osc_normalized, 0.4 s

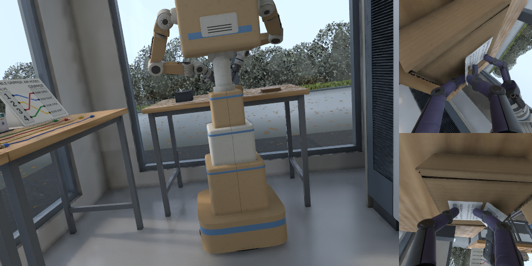R 366 -75 904, 2 50 -86, -100 -1 -3, 26, tips 0 -20 145, 0 22 146. L 298 -37 913, 44 -71 -56, 75 -6 66, 0, tips 0 9 146, 0 -4 147. Base. Camera -1686 169 1004, 98 0 -20, -2 -99 -13

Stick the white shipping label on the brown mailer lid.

[0.037, 0.053, -0.001, 0.000, 0.000, 0.000, 0.76, 0.000, 0.040, -0.013, 0.000, -0.055, -0.020, 0.004, -0.003, 0.003, 0.000, 0.000, 0.000, 0.73, 0.000, 0.052, -0.003, 0.000, -0.093, 0.001, 0.000, 0.000, 0.000]
